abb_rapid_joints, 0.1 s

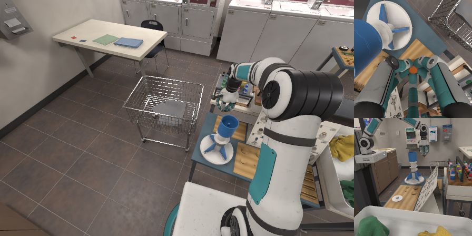R joints -9 32 90 0 58 28, 639 98 1015, 0 0 -100, 95 -32 0, 16, tips 0 -14 146, 14 -5 146, 10 13 146, -10 14 146, -15 -5 146. Torso joints 705. Base. Camera 15 209 1644, 59 17 -79, 28 -96 0
MoveAbsJ [-9.5,32.2,89.9,0.2,57.6,27.9], vmax, fine, tool0;
g_MoveTo 15.6;
Set_thumb [0.0,-14.4,146.4];
Set_index [14.5,-4.8,145.7];
Set_middle [9.9,12.9,146.3];
Set_ring [-9.6,13.7,146.1];
Set_little [-14.6,-4.8,146.1];
Set_torso [705.0];
Set_base [0.0,0.0,0.0];

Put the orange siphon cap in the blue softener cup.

MoveAbsJ [-10.5,26.0,92.9,0.4,61.1,28.9], vmax, fine, tool0;
g_MoveTo 0.5;
Set_thumb [0.0,-8.6,143.5];
Set_index [6.9,-2.0,141.6];
Set_middle [3.6,4.9,141.0];
Set_ring [-5.0,6.1,141.3];
Set_little [-6.4,-2.0,141.5];
